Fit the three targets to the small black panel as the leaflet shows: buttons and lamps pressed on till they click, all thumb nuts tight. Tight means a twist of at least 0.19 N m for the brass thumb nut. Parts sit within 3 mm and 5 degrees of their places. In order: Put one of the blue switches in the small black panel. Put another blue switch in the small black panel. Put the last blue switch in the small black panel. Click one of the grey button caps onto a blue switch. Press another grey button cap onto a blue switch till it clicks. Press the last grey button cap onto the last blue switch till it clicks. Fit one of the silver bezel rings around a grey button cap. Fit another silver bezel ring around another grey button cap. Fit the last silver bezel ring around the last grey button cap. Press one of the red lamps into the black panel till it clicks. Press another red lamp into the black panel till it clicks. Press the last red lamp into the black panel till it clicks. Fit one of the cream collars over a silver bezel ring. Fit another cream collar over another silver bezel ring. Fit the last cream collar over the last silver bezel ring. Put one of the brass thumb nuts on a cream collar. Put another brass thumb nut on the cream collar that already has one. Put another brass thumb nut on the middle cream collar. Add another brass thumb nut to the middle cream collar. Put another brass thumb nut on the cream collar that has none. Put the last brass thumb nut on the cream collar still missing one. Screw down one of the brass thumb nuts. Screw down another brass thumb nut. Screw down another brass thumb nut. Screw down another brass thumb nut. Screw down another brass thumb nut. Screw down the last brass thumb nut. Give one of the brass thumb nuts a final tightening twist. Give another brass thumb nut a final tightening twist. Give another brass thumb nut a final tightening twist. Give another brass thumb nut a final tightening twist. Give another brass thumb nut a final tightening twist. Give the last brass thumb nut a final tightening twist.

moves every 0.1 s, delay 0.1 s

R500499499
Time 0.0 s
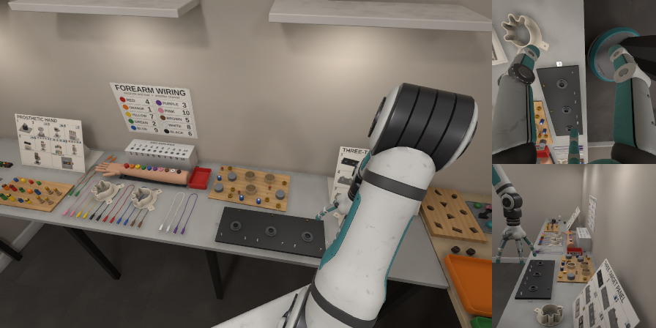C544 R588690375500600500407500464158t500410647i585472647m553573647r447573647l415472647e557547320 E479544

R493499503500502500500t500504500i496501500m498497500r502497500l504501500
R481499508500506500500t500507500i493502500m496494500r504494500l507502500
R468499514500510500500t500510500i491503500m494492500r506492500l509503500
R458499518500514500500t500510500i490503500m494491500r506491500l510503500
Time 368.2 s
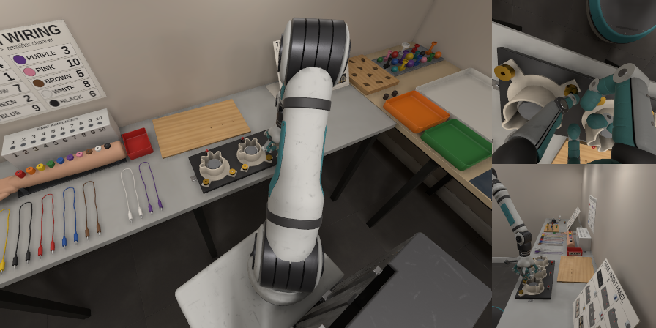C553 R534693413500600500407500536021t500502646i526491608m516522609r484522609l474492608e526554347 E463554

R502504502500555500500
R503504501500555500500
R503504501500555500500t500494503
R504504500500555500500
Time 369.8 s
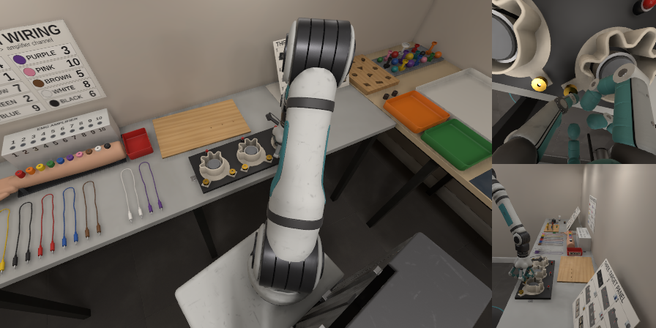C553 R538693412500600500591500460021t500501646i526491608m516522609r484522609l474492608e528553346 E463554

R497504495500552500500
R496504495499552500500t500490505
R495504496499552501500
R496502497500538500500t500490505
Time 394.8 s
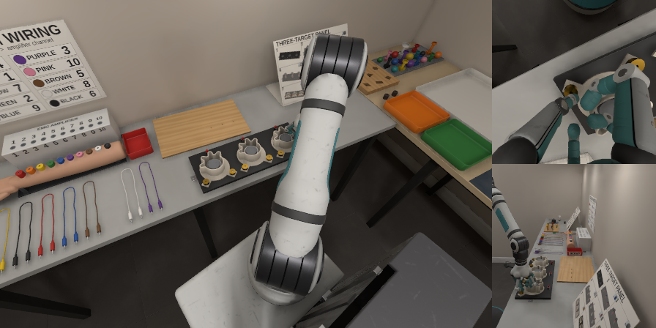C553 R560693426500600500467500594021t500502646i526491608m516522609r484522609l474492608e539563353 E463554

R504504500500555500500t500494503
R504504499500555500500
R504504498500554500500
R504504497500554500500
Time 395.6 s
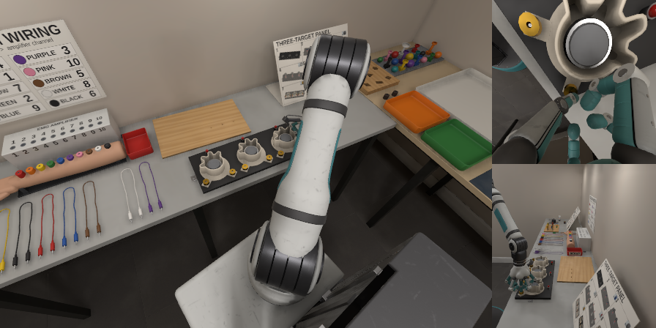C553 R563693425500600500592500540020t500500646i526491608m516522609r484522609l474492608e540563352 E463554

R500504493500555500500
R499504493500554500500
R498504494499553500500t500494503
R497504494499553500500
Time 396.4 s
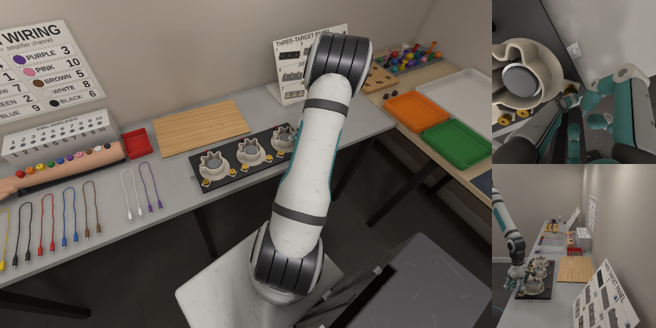C553 R562693423500600501540500408020t500501646i526491608m516522609r484522609l474492608e539561351 E463554

R496502497499537500500t500493504
R497498498499516501500
R499498499500489501500
R501499500500465500500
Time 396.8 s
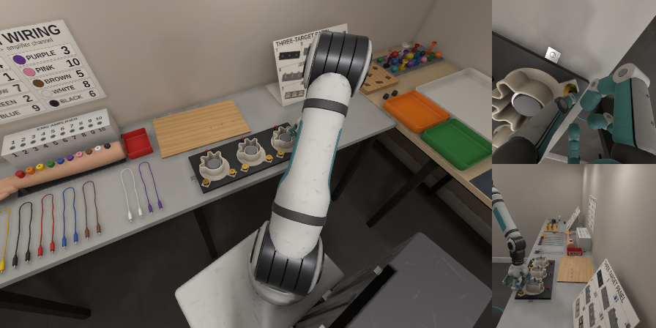C553 R561692422500600500501500400022t500497648i526491608m516522609r484522609l474492608e539561351 E463554

R503499500500453500500
R503500501500449500500
R503500501501449500500
R502500502501449500500t500498501
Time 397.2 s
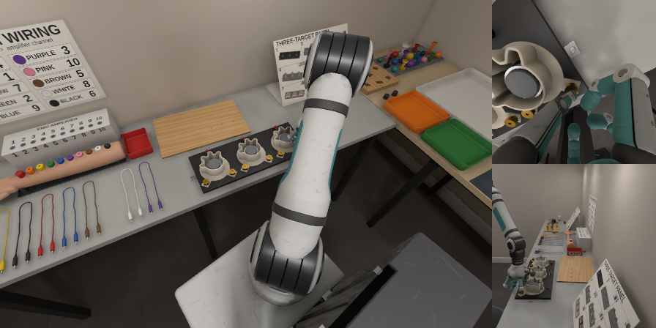C553 R562692423500600500565500424022t500496649i526491608m516522609r484522609l474492608e540561351 E463554

R502500502500449500500
R501500503500448500500t500499500
R500500503500447500500
R500500502500446500500t500501499
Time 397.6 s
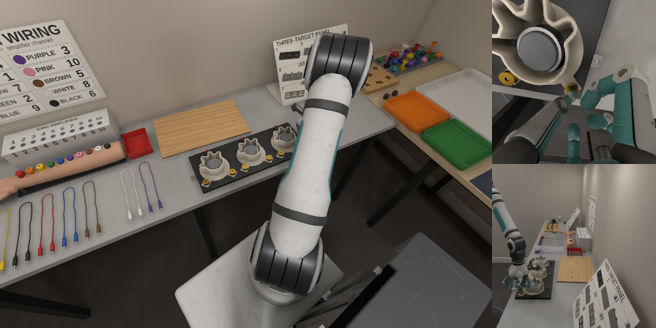C553 R563692424500600500600500491023t500496649i526491608m516522609r484522609l474492608e540562351 E463554

R499500502500446500500t500503499
R499500502500457500500t500503498
R499499501500478500500t500503498
R499499499
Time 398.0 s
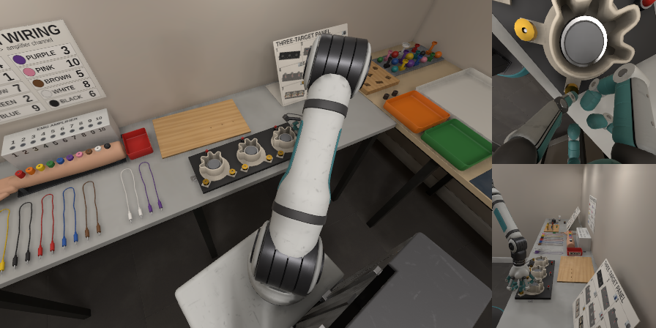C553 R563693425500600500583500556021t500499647i526491608m516522609r484522609l474492608e540563352 E463554

R499499499500499500500
R500499499
hold
R500499499501490500500
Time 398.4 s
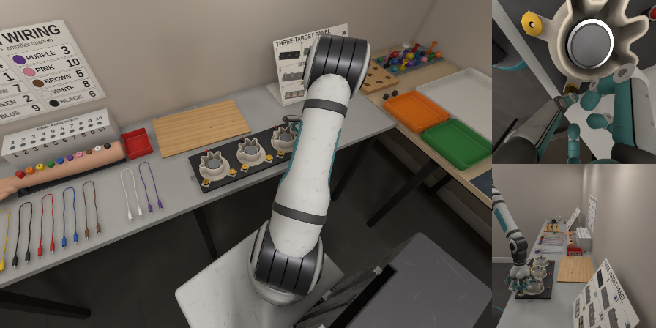C553 R563693425500600499581500558020t500500646i526491608m516522609r484522609l474492608e540563352 E463554

R498499500501469500500
R497498500500453500500
R496498500500448500500
R496499500500447500500
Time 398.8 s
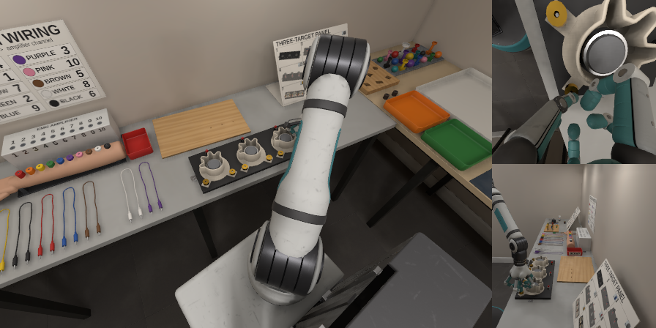C553 R562692426500600500544500590020t500500646i526491608m516522609r484522609l474492608e539563352 E463554

R496499500500446500500
R496499499500446500500
R497499498500447500500
R497499497500447500500
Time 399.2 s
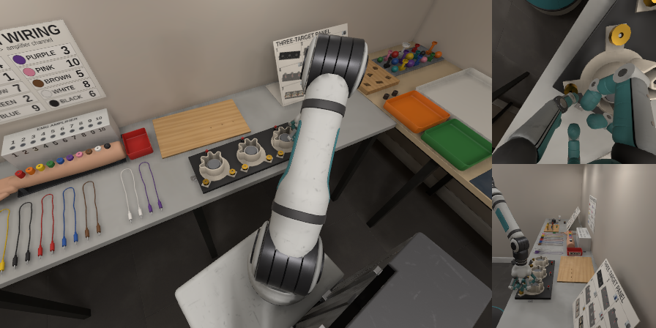C553 R560693426500600500465500594020t500500646i526491608m516522609r484522609l474492608e539563352 E463554

R497499496500446500500
R497499495500446500500
R498499495500447500500
R499499496500448500500
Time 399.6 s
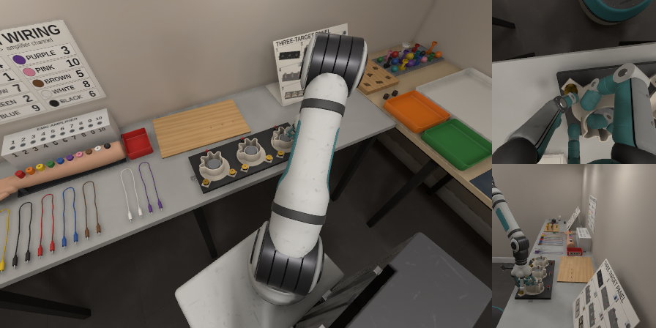C553 R559693425500600500409500540020t500500646i526491608m516522609r484522609l474492608e538562352 E463554

R500499495500449500500
R500499495500449500500
R501498495500449501500
R502498496501449501500
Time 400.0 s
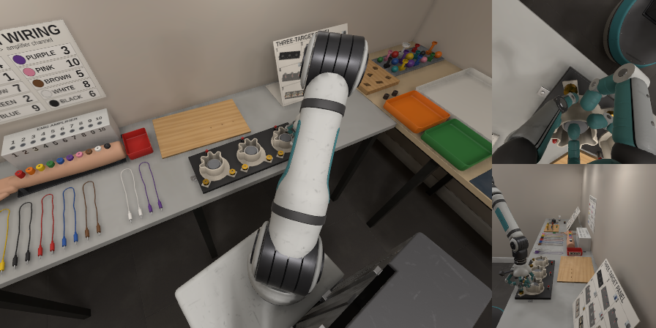C553 R559693423500600499410500457020t500500646i526491608m516522609r484522609l474492608e538561351 E463554

R503499496501449500500
R502501497500460500500
R500503498500480500500
R499504500500506500500
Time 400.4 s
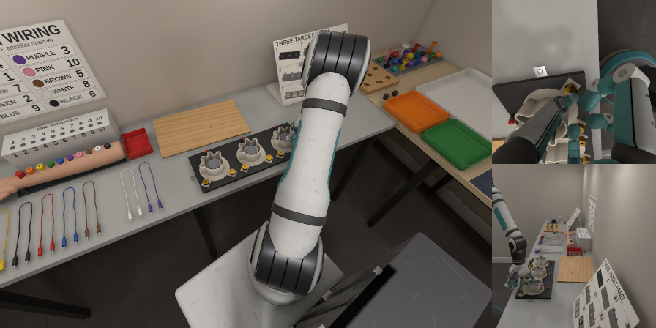C553 R560693422500600500446499416020t500500646i526491608m516522609r484522609l474492608e539561351 E463554

R498504500500532500500t500500501
R497503500500547500500t500500501
R496503501500552500500t500498502
R497503502500553500500t500496502
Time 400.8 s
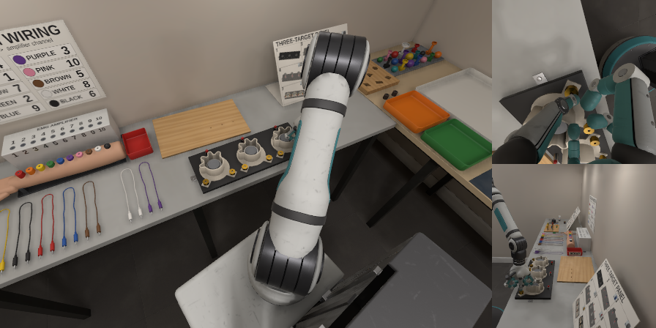C553 R560693423500600500413500450022t500503645i526491608m516522609r484522609l474492608e538561352 E463554

R497503502500553500500
R498503502500552500500
R499503503500553500500t500495503
R500503503500554501500t500495503
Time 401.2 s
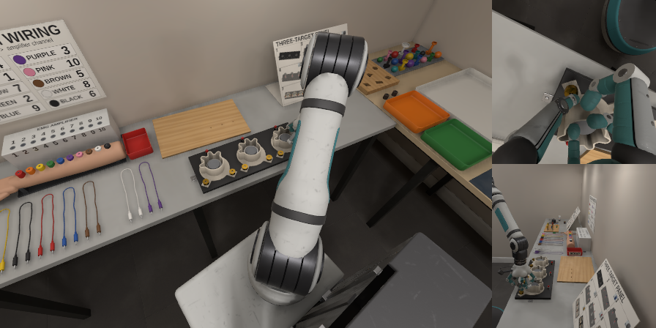C553 R559693425500600500403500525021t500502645i526491608m516522609r484522609l474492608e538562352 E463554

R501504503500555501500
R503504502500555500500t500495503
R503504501499555500500t500494503
R503504501500555500500
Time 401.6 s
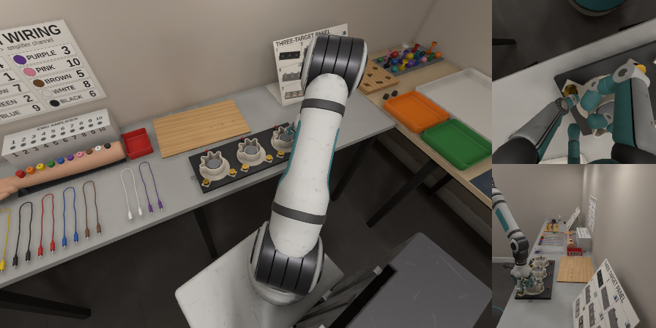C553 R560693426500600500450500587021t500502646i526491608m516522609r484522609l474492608e539563353 E463554

R504504500500555500500t500493503
R504504499500555500500t500493504
R504504498500555500500
R504504497500555500500t500493504
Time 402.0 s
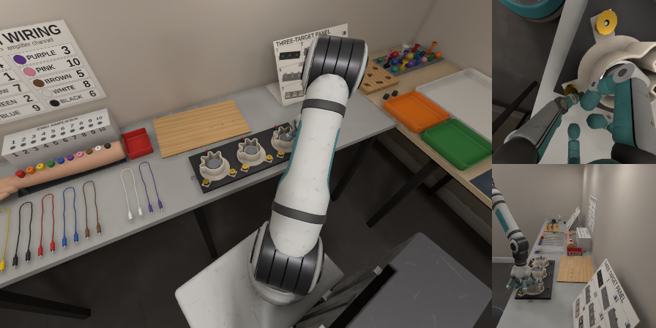C553 R562693426500600500528500596021t500501646i526491608m516522609r484522609l474492608e540563353 E463554

R503504496500555500500
R503505495499555500500t500492504
R502505494499555501500
R501505494500555500500
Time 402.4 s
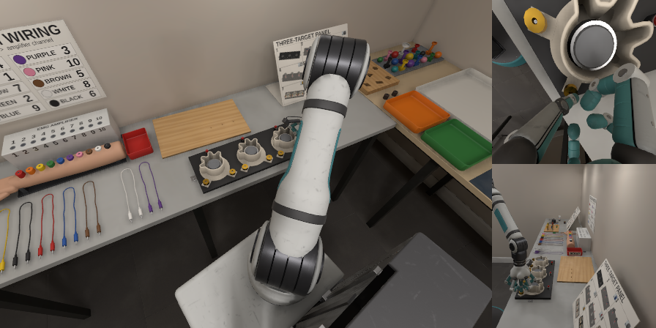C553 R563693426500600500588500547021t500501646i526491608m516522609r484522609l474492608e540563353 E463554

R500505494500555500500
R499505494499554500500t500492504
R498505494499553500500t500491504
R498505494500553500500
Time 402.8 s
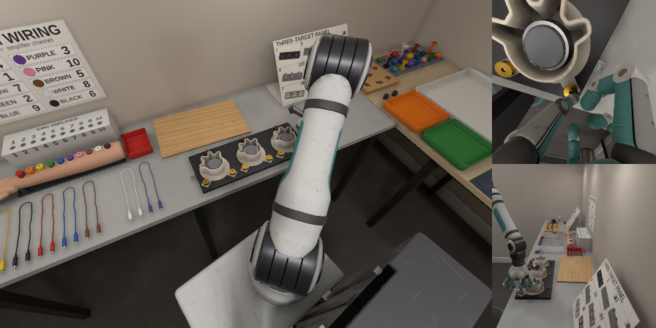C553 R563693424500600500595500469021t500501646i526491608m516522609r484522609l474492608e540562352 E463554

R497505494500553500500
R496504495500553500500t500491504
R495505496499553500500
R495504497499552501500
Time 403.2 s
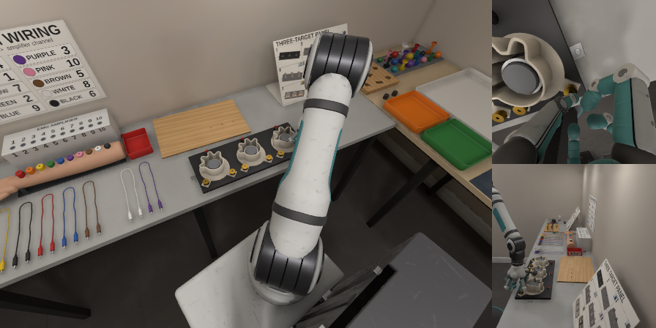C553 R562693423500600500547500412020t500501646i526491608m516522609r484522609l474492608e539561351 E463554

R496503497500544501500
R497500498500525500500t500492504
R498498499500501500500
R500498500500474500500t500493504
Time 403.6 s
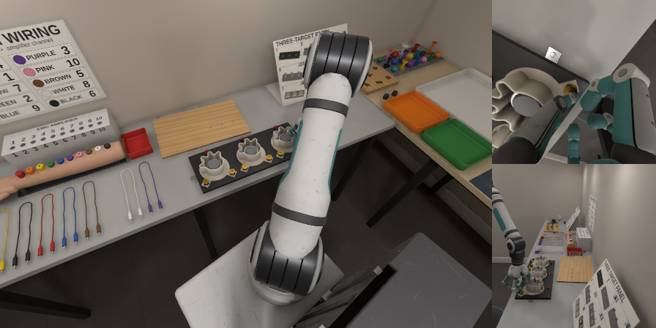C553 R561693422500600500500500400021t500498647i526491608m516522609r484522609l474492608e539561351 E463554

R502499500500460500500t500493504
R502500499500471500500t500497502
R501500499500489500500t500496502
Rt500499501
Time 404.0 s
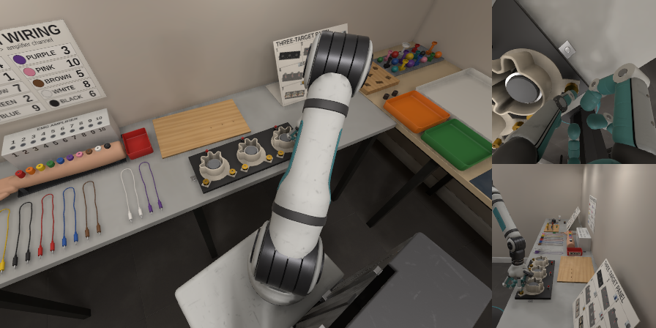C553 R562692422500600500541500409023t500495649i526491608m516522609r484522609l474492608e539561351 E463554

hold
R500501500500497500500t500501500
R501501500500480500500t500499501
R502501501500460500500
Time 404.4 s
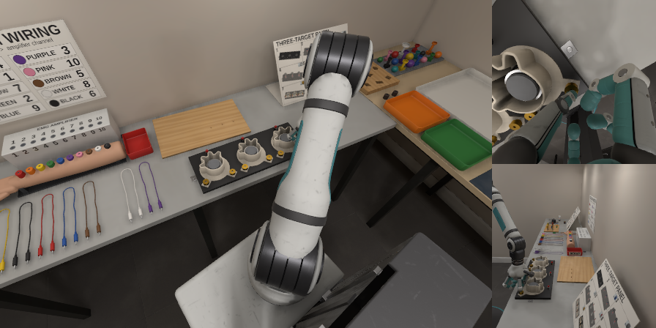C553 R562693422500600500553500415022t500497649i526491608m516522609r484522609l474492608e540561351 E463554

R503500502500451500500t500498500
R502500502500449500500t500500499
R501500502500448500500
R501500502500447500500t500501499
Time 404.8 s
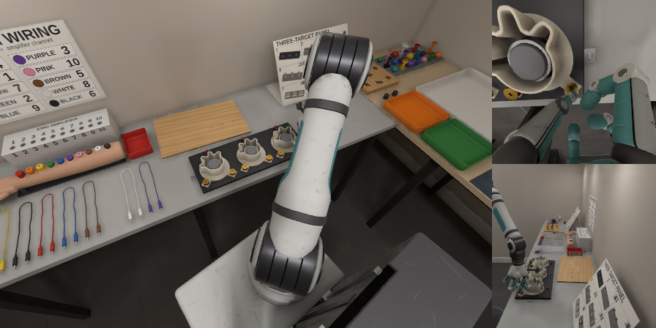C553 R563693423500600499594500465022t500497648i526491608m516522609r484522609l474492608e540562351 E463554

R500500503501447500500t500502499
R499499503501447501500t500502499
R498499502500447500500t500502499
R498499502500446500500
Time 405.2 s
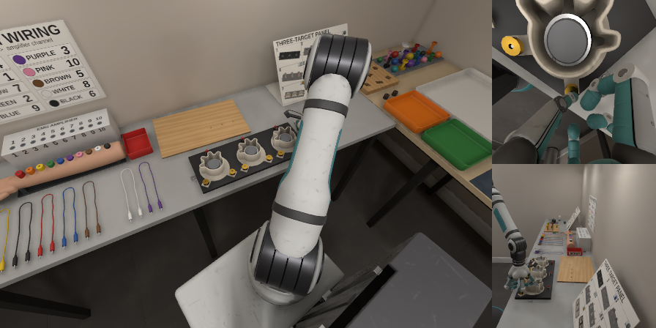C553 R563693425500600500591500542021t500499647i526491608m516522609r484522609l474492608e540563352 E463554

R497499502500446500500
R497499501500447500500
R496499500500447500500
R496499499500446500500
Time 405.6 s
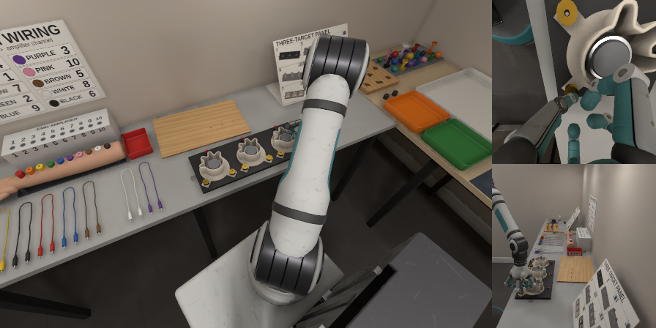C553 R561693426500600500523500597020t500500646i526491608m516522609r484522609l474492608e539563353 E463554

R496498499500446500500
R497498498500447500500
R497499497500447500500
R497499496500446500500
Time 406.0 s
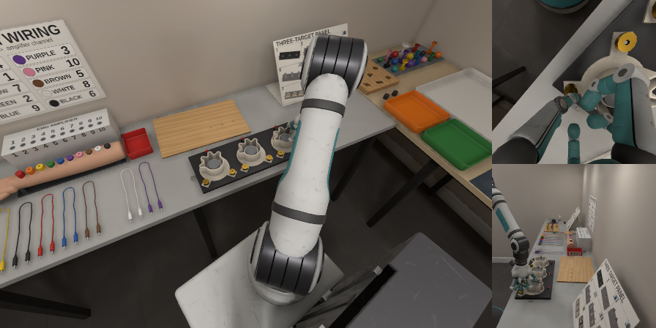C553 R560693426500600500455501589020t500500646i526491608m516522609r484522609l474492608e538563352 E463554

R497499496500446501500
R498499496500450501500
R499502497501469500500
R500505498501493500500
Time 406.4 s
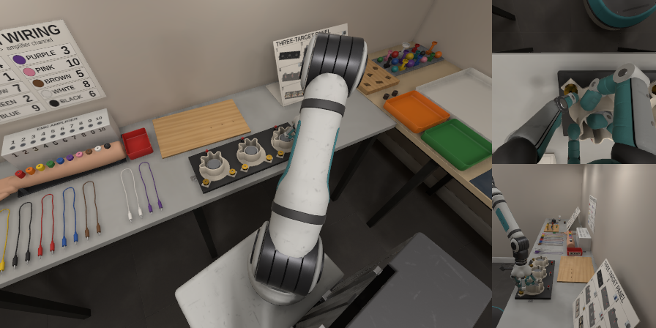C553 R559693425500600500406500535020t500500646i526491608m516522609r484522609l474492608e538562352 E463554

R500504500500521500500
R500504502500542500500
R501504503500552500500
R502504502500555500500t500498502
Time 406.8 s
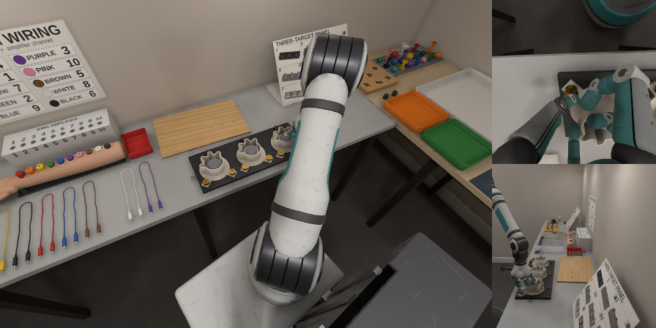C553 R560693426500600500425500566021t500502645i526491608m516522609r484522609l474492608e539563353 E463554

R503504502500555500500t500497502
R503504501500555500500
R504504501500555500500t500496502
R504504500500555500500
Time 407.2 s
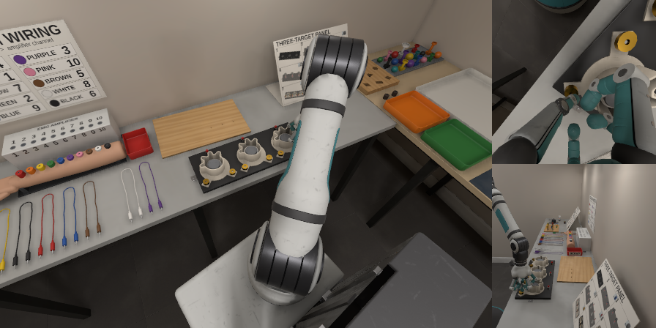C553 R561693426500600500496500600021t500502645i526491608m516522609r484522609l474492608e539563353 E463554

R504504498500555500500t500495503
R504504497500555500500
R504504497500555500500
R503504496500555500500t500494503
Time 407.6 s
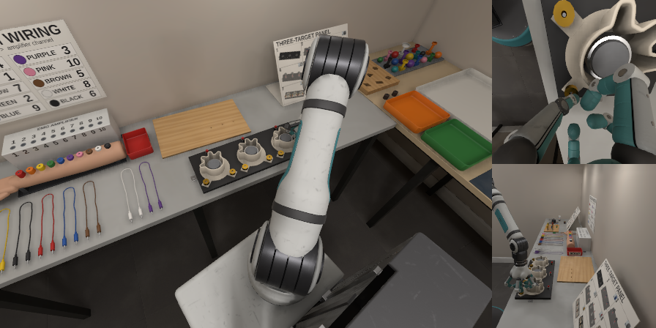C553 R562693426500600500569500572021t500502646i526491608m516522609r484522609l474492608e540563353 E463554

R502504495500555500500
R501504494500555500500
R501504494500555500500t500494503
R500504494500554500500
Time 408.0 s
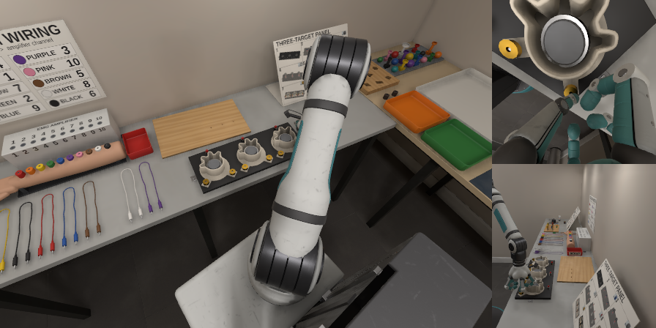C553 R563693425500600500600500500021t500501646i526491608m516522609r484522609l474492608e540562352 E463554

R499505493499553501500
R498505493499553501500t500494503
R496506493499553500500t500493503
R495507493499552500500
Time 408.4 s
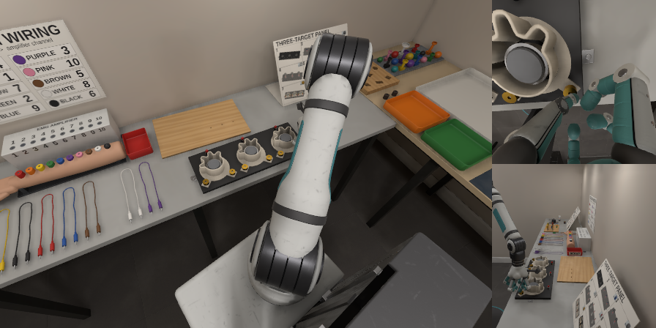C553 R563693424500600501571500430021t500501646i526491608m516522609r484522609l474492608e540562351 E463554

R495507494499552500500
R494507494499552501500
R494507495499538501500t500494504
R495507496499517500500
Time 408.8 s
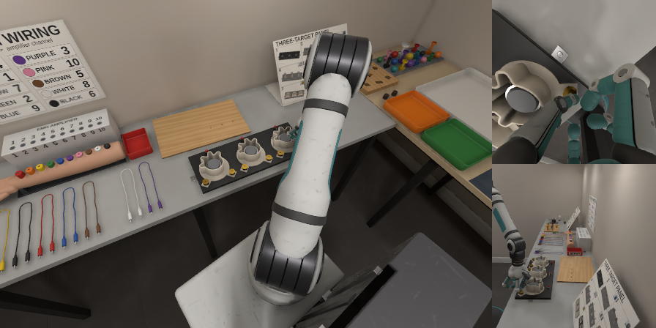C553 R562694423500600501506501400021t500502645i526491608m516522609r484522609l474492608e539561351 E463554

hold
Rt500491505
R496507496t500490505
R496499496
R496487496t500489506
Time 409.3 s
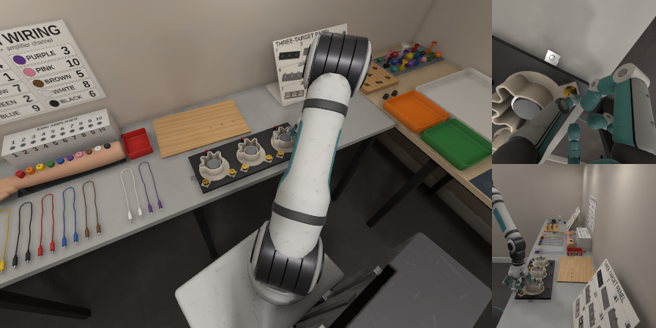C553 R562693423501600500498500400021t500501646i526491608m516522609r484522609l474492608e539561351 E463554

R498476499
R500470499t500502499
R500478499t500507496
R500490499t500507496
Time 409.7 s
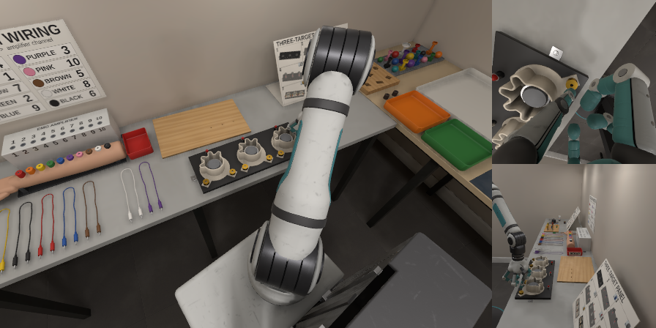C553 R561684422500600500498500400024t500494650i526491608m516522609r484522609l474492608e538556347 E463554

Rt500504498
Rt500502499
hold
Rt500493503i501500506m501501506r499502506l499500506
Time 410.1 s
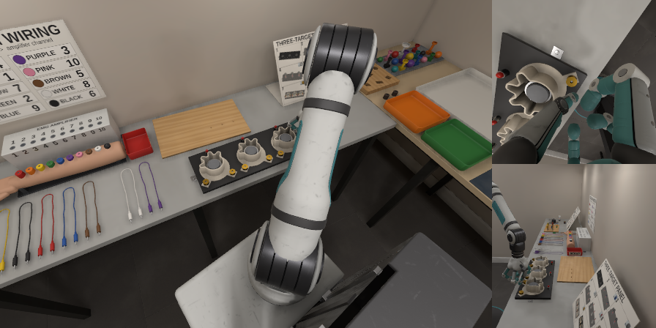C553 R561683422500600500498500400020t500500647i526491609m516522609r484522609l474492608e538556346 E463554

Rt500473508i512496525m508511525r492511525l487496525
Rt500439508i537488538m523531538r477532538l463488538
Rt500426500i554483532m533545532r467546532l446483532
Rt500437493i548484515m530541515r470541515l452484515
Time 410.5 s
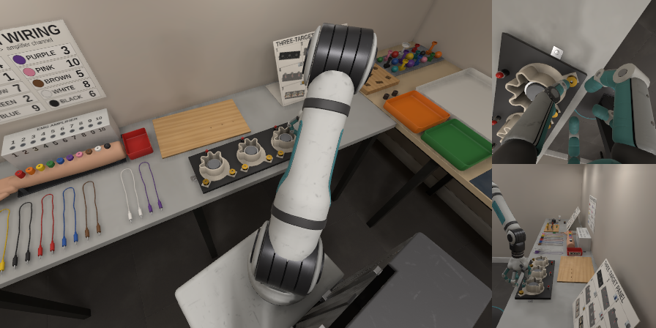C553 R561683422500600500498500400098t500447656i556482646m535548646r465548646l444482645e538556347 E463554

Rt500464491
Rt500484494i511496498r493509498l489496498
Rt500494497i504499499m502503499
Rt500500498i501500499m500501499r500501499l500500499
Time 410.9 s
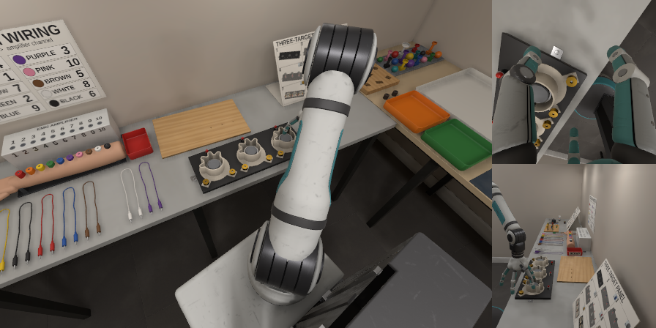C553 R561683422500600500498500400158t500410647i585472647m552572647r447572647l415472647e538556347 E463554

R500497499500495501500t500509500i496502500m498497500r502497500l504502500
R501495499500488501500t500512500i493503500m496494500r504494500l507503500
R501495499501479501500t500513500i491503500m495492500r506492500l509503500
R501497499501470501500i490503500m494492500r506492500l510503500
